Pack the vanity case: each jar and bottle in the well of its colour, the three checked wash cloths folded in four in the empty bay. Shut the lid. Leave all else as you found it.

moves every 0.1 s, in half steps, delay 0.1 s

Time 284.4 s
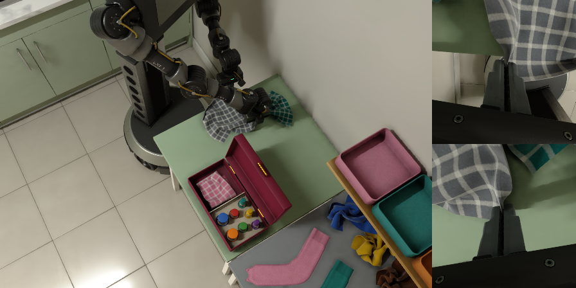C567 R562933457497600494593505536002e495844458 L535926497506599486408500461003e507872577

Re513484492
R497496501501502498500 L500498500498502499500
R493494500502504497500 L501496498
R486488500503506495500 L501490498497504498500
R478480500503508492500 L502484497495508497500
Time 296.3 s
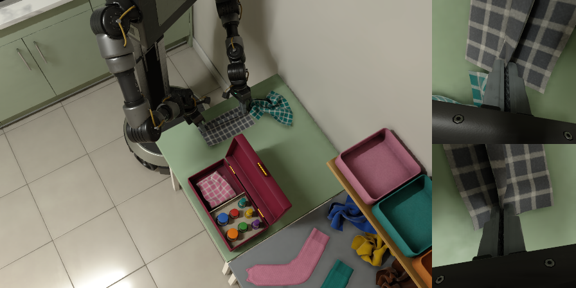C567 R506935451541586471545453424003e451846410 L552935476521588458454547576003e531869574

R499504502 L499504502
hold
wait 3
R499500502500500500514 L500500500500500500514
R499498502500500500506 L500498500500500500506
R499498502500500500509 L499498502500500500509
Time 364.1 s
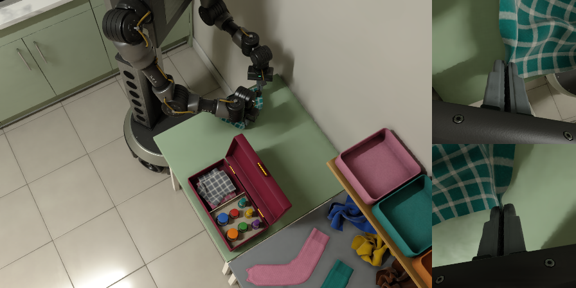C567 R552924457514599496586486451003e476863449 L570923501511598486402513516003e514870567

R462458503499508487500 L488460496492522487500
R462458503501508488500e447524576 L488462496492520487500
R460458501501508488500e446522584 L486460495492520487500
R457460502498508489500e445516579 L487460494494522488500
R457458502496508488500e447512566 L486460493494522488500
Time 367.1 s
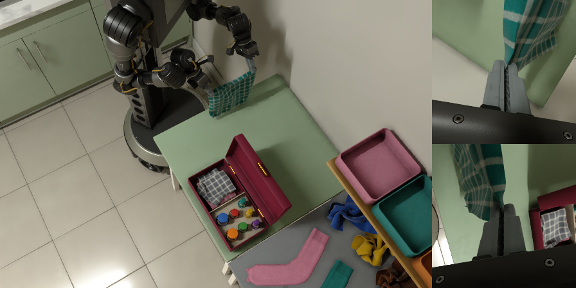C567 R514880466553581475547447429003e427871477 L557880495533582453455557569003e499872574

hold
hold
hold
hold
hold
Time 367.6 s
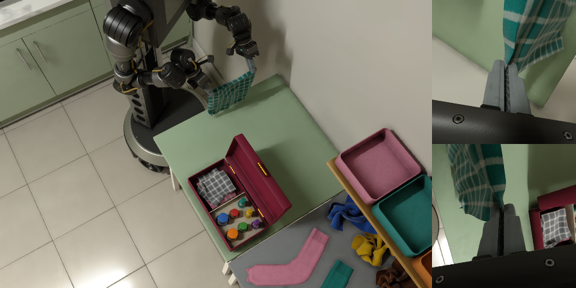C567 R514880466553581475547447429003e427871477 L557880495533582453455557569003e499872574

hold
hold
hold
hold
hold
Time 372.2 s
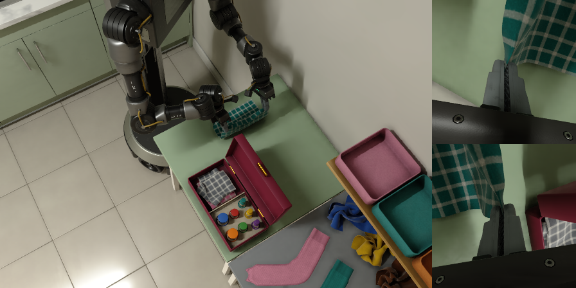C567 R529912440532590470547457423003e448864430 L574912468522590464453543577003e527864555

R509514487 L506514487502500501500
R505508493 L506508492
R502504497
hold
hold
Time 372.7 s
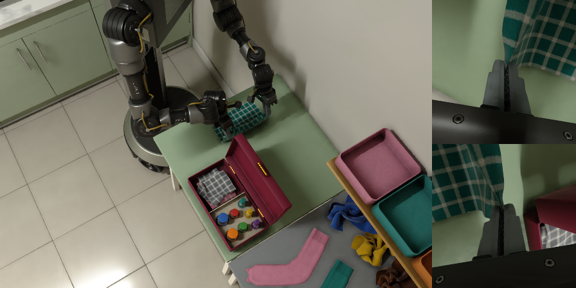C567 R532916436529591470547459422003e451861425 L576916464521591465452541578003e529862551

hold
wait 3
R499498502
hold
hold
R500500500
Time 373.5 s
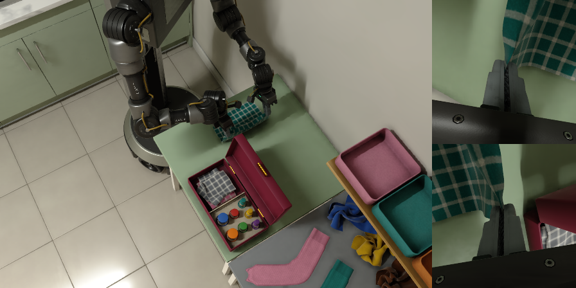C567 R532916437529591470547459422003e451861425 L576916464522591465452541578003e529862551

hold
R499500502 L499500502
R499500504 L497502505
R496502509502500501500 L495502511
R491504516 L491504516502500501500
R487506522503500499500 L488506521
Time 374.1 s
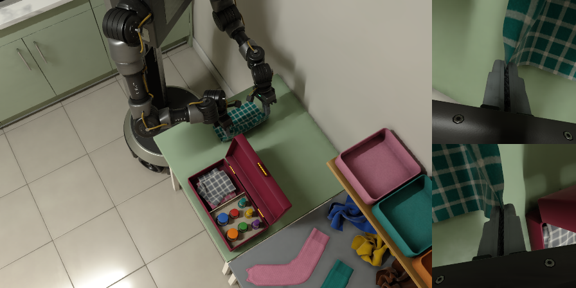C567 R531916438529591471548460422003e451862426 L575917465521591465452541578003e529862553

R485508526 L485508526502502501500
R482512529504498498500 L484512530
R483512532 L483514532502500501500
R484514533504498498500 L484516533
R486518531504498498500 L483518532503500502500
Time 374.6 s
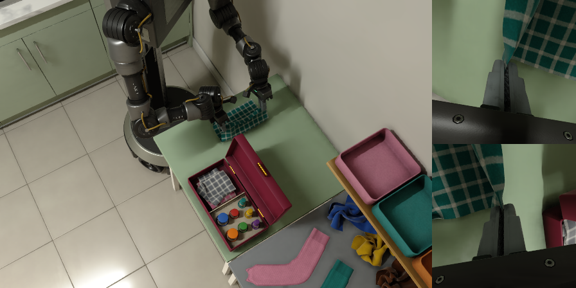C567 R527919445530591473548461421003e449861425 L571919472520592467452539579003e525865558

R485520529505498496500 L485520529
R483522527 L485522529
R483524527 L485524526502500501500
R485526526504498501500 L485526526
R487528522 L487528522503500502500
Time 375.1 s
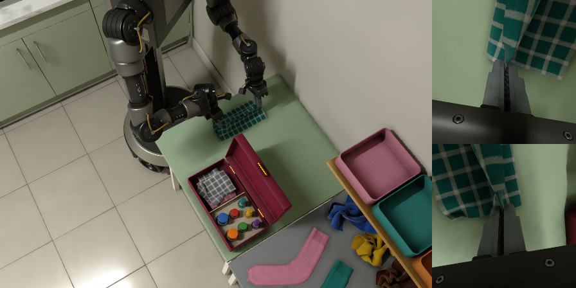C567 R523925453532591476548462421003e452857418 L567925479519593468452537579003e522868565

R486530520503500502500 L487530522e488506514
R487532518503500502500 L487532518503500502500e488504511
R490532518503500502500 L490532518
R493530514503500502500 L491530513504500501500
R494526513502500504500 L492526511503500502500
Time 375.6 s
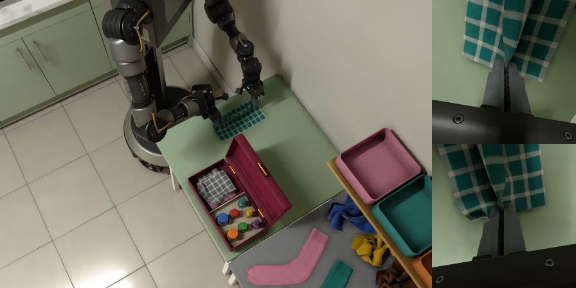C567 R520933458531593479549465420003e455855416 L564933485518594470451535580003e520869569

R494518508502500504500 L496518509503500502500
R495512507 L497514505
R498508503 L499506502
hold
R500500500
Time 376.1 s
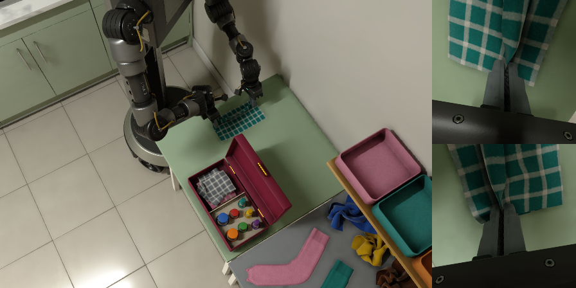C567 R519937459529594480549467419003e456856418 L563937486517594472451533581003e520869569

hold
hold
hold
hold
hold
R499500497
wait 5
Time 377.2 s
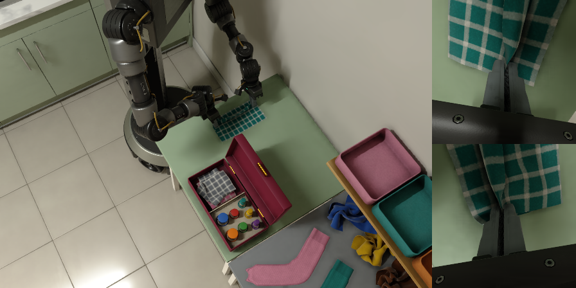C567 R519936459529594480549467419003e456856418 L564937486517595472451533581003e520869569

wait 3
R499500502500500500506 L499502502500500500515
L499502502500500500506
hold
hold
R500502500500500500497
hold
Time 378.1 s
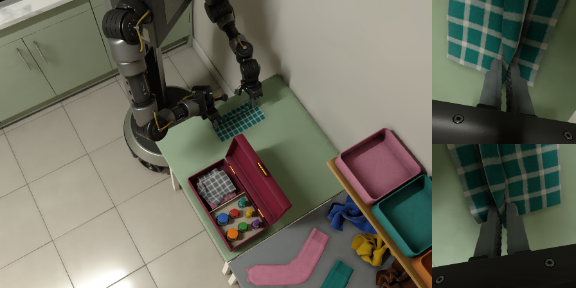C567 R519936459529594480549467419008e456856418 L563937486517594472451533581007e520869569

R500500500
R499498502500500500506
hold
R500500500
R500500500500500500497
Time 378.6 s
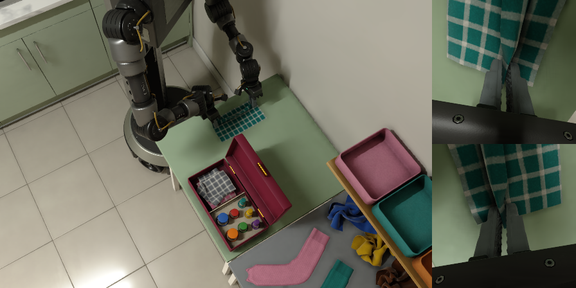C567 R519937459529594480549467419008e456856418 L563937486517595472451533581007e520869569

hold
R500500500
R500500500500500500509
hold
hold
hold
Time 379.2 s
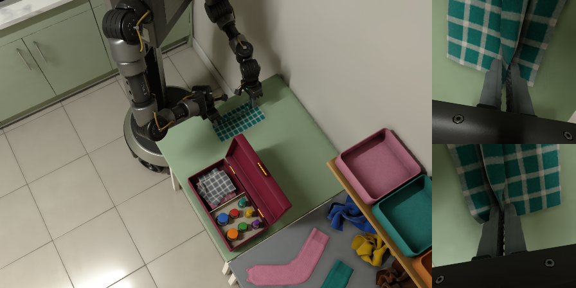C567 R519937459529594480549467419004e456856418 L563937486517595472451533581007e520869569

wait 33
R500500500500500500506 L500500500500500500505
hold
L499500502
R499500502
hold
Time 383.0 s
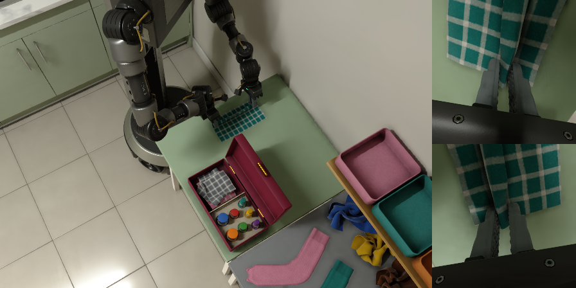C567 R519937459529594480549467419013e456856418 L563937486517595472451533581012e520869569

hold
R500500500
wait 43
R500500500500500500504 L500500500500500500505
R499500502 L499500502
R497500505 L497500505
R495500511 L493500510
R491500516 L493500514
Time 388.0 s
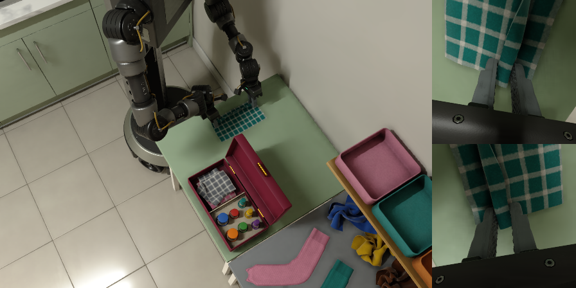C567 R518937460529594480549467419017e456856418 L563937487517595472451533581017e520869570

R489500519 L490500518
R488500521 L488500521
R488498521 L486498520
R486498520 L486500520
R487498518 L489496519
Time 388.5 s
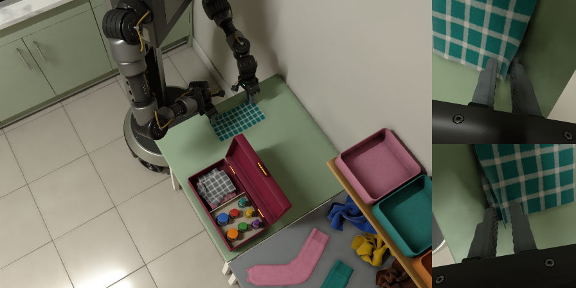C567 R516937465529594480549467419017e456857420 L560937492517594472451533581017e517870575

R490494518501500498509 L489494519500500500508
R491484516501498496500 L491484516
R495472514501498491519 L494474513498500499519
R498466510502496490500 L495466511497500498500
R499464509502496490500 L499466509497500498500
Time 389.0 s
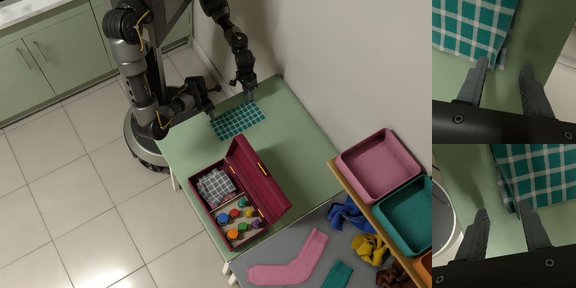C567 R513933469532593481549466420035e457856418 L558934496517594472451533581037e514871580

R500472507501496491500 L501472506
R499482504502498494500 L498482503498500499500
L499492502
R499498502
L500498500
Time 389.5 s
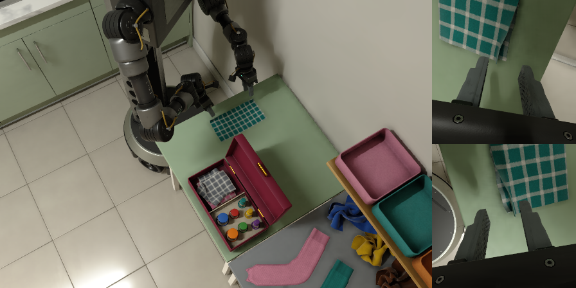C567 R513927470539591483549464420036e462851413 L557928497519593470452536580036e512872582

hold
R500500500
R499498497500502500500
R498498492502504501500
R496496485503510502500
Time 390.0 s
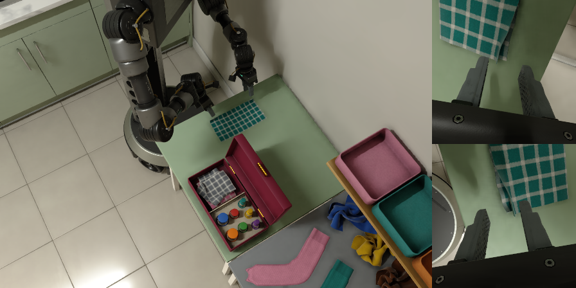C567 R513927470538591483548464420036e462851413 L557927497519593470452536580036e512872582

R494494474505516503500
R490490462507522505500
R490488452508528506500
R488486448509530504500
R488484443509532504500
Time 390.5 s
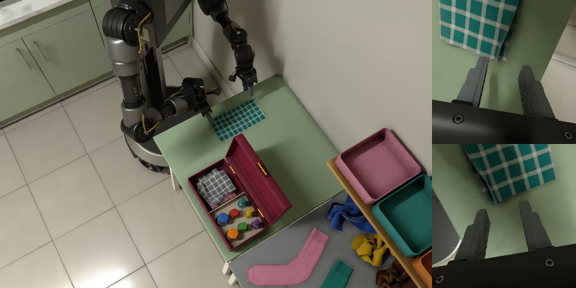C567 R512925463532593482536470412036e444857417 L557927497519593470452536580036e512872582

R491482443509532504494
R491484443509534504500
R491482443510534502500
R492482441510534502500
R491482440510536502500e522528647
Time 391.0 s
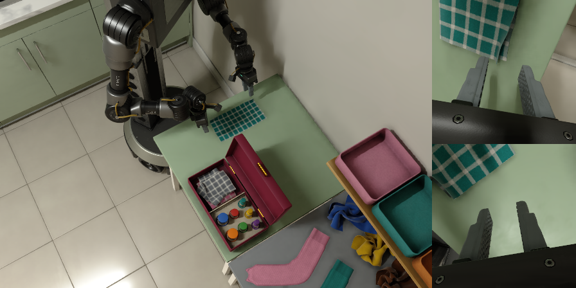C567 R508921446523596484508482402030e422868444 L557927497519593470452536580036e512872582

R492482438510536502500e551518630
R491484435509536501500e568508606
R491488433509536501500e570504571
R491490428507536500500e566500534
R494494425506536502500e555500502
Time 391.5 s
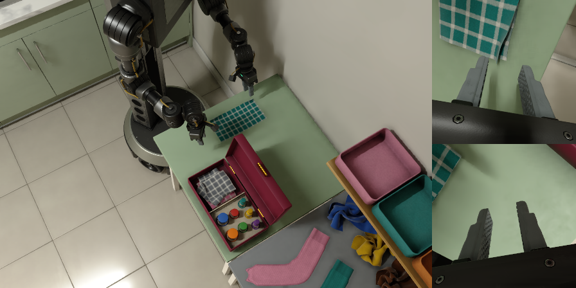C567 R504919430517598488477492403030e434872477 L557927497519593470452536580036e512872582

R494498418506536502500e544500475
R493502415506538502500e536502459
R494502413503538502500e528500446
R493504412503536502500e523500438
R490504413503536502500e522498437
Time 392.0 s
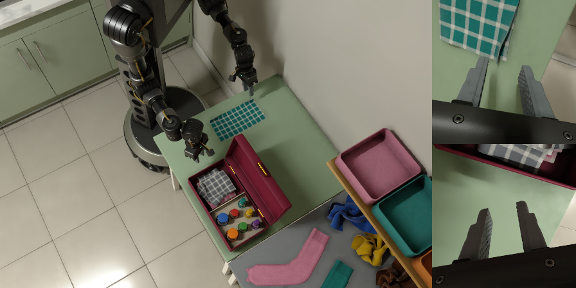C567 R501919409511599489447496415030e446872472 L557927497519593470452536580036e512872582

R491504415504536501500
R489504414504536501500
R491504415503536499500
R492506424503532499500
R491504435503528499500
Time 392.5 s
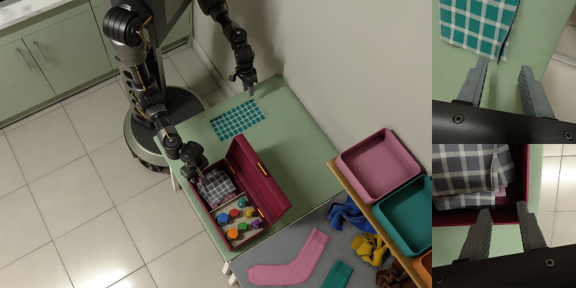C567 R498921389507599490425499434030e451871455 L557927497519593470452536580036e512872582

R494502449503522499500
R497500466502514501500
R498500479500508500500
R498500492500504500500
hold
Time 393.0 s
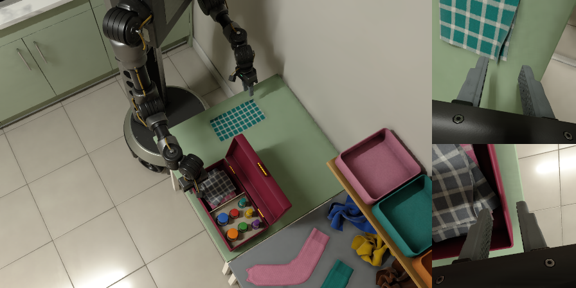C567 R497922377506599491415500448030e452869445 L557927497519593470452536580036e512872582

hold
R500504500
R498508499502500501500
R498514496503500502500
R498520496503500502500
R498526496503500502500
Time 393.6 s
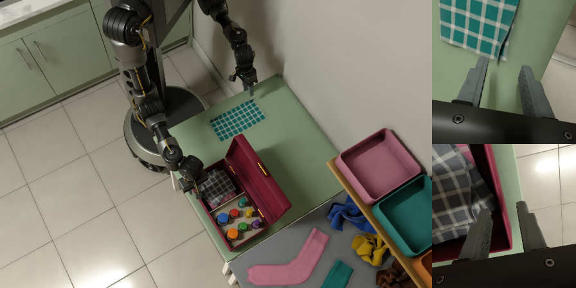C567 R496923376505600492414500448030e452868444 L557927497519593470452536580036e512872582

R498530499503500502500
R500532500503500502500
R500534500503500502500
R500532500503500502500
R498530499
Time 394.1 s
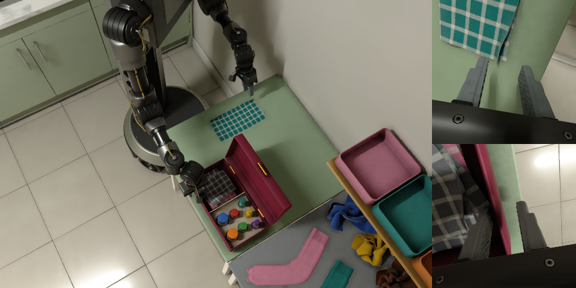C567 R496931376503600496415500448030e451867439 L557927497519593470452536580036e512872582

R500524500
R499520502
R499514502
R499512502502500501500
R500508500
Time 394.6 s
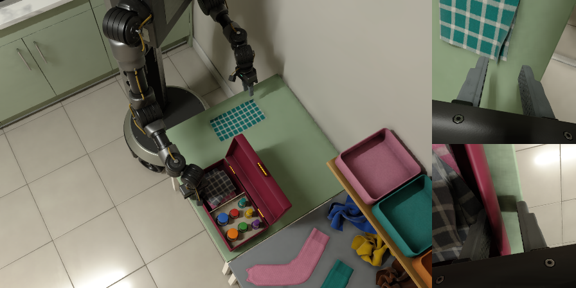C567 R496937376502600496415500448030e450867437 L557927497519593470452536580036e512872582

R500506500
hold
R500506500500500500500
hold
hold
hold
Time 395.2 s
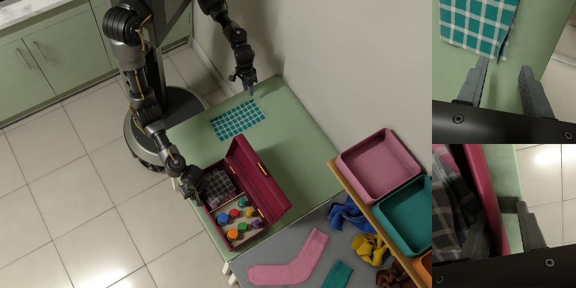C567 R496938376502600497415500448030e450866436 L557927497519593470452536580036e512872582

R499504502
R499504504
R498502506
R495502511
R494502513
R493502514
R493502514
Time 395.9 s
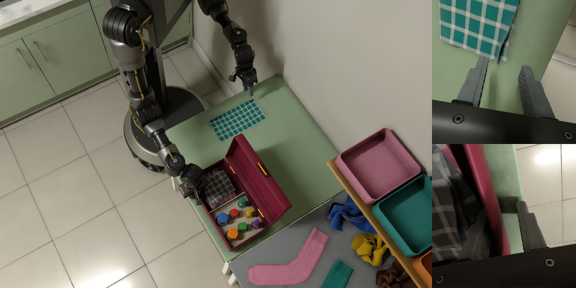C567 R495938377502600497414500448030e449867438 L557927497519593470452536580036e512872582

R494502513
R494502513
R494502513
R493502514
R493502514
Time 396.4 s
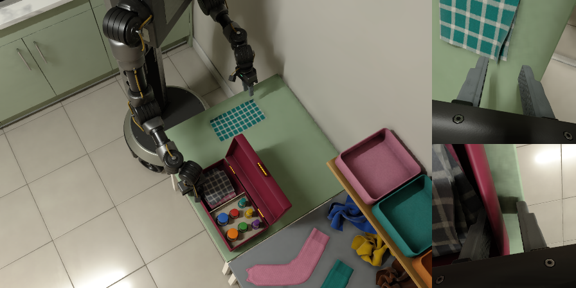C567 R494938380502600497414500448030e448868441 L557927497519593470452536580036e512872582

R494502513
R494502513
R492502511
R493502510
R495502507
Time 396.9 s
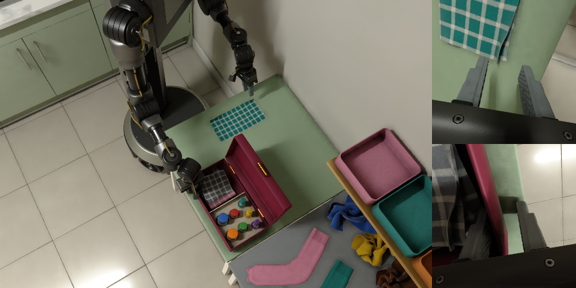C567 R492938383502600497414500448030e446869444 L557927497519593470452536580036e512872582

hold
hold
hold
R501498503
R500494500
R500488500498500499500
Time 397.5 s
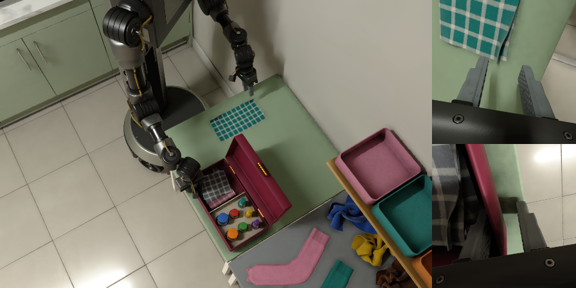C567 R492938384502600497414500448030e446869445 L557927497519593470452536580036e512872582

R501478498497500498500
R500470500497500498500
R500462500495500497500
R499456502495500497500
R499454504493500495500
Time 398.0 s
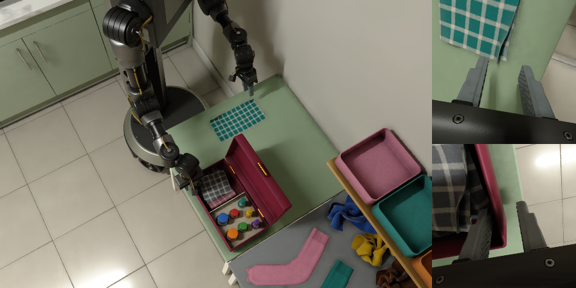C567 R492932384504600494414500448030e447870449 L557927497519593470452536580036e512872582

R503458514493500495500
R505464528495500497506
R512476550496500495500
R518486569497500493510
R521494583498500492500
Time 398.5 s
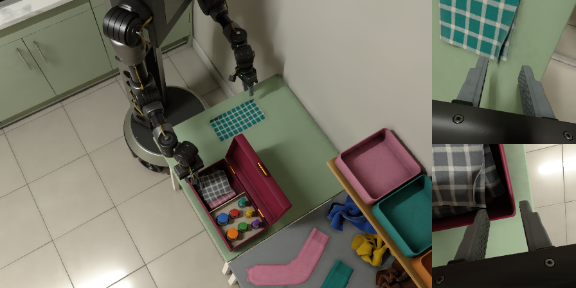C567 R493922391509599489414502448040e448872459 L557927497519593470452536580036e512872582

R523496586500500490504
R522498588501500491500
R524498585500500493503
R531502582501500496500
R535508580503498499503
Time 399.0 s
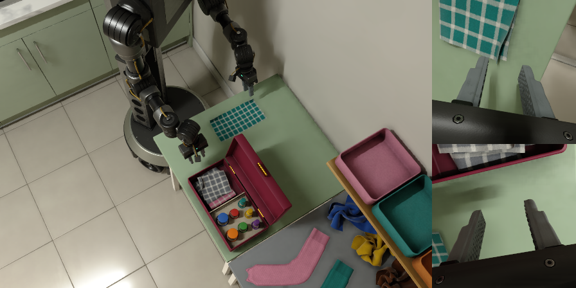C567 R500921413516598488415507448047e442872475 L557927497519593470452536580036e512872582

R541514577506498502500
R546518578507498505504
R550518576507498505500
R548518575505498506503
R548518575505498506500
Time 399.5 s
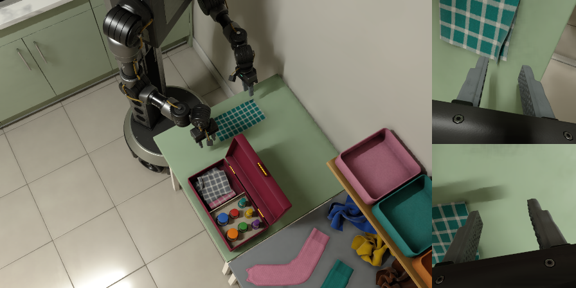C567 R511924433513599493415507447057e435872472 L557927497519593470452536580036e512872582

R545518575505498506500
R545516572507500505500
R542514566507500505503
R534510553505498503500
R522508535
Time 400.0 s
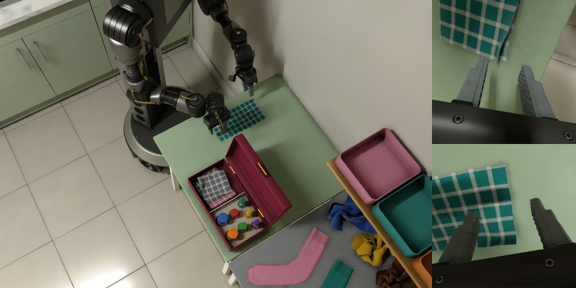C567 R522929451507600497415505447060e442873467 L557927497519593470452536580036e512872582

R509504516
hold
R500500500
hold
hold
hold
